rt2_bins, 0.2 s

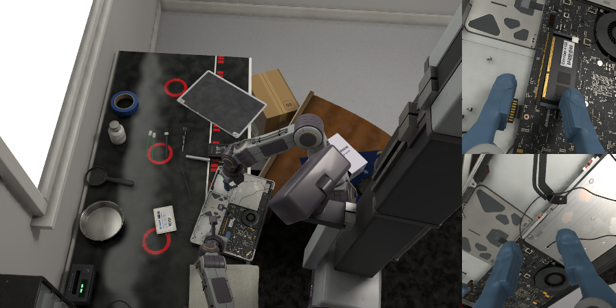R 390 -263 90, -4 4 -100, -66 -75 0, 30. L 395 -90 39, -7 -71 -70, -100 9 0, 39. Base. Camera 301 486 1491, 7 -53 -85, -98 -20 4

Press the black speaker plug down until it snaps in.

0 128 128 128 128 128 128 149 129 124 129 128 128 128 119 128 128 128
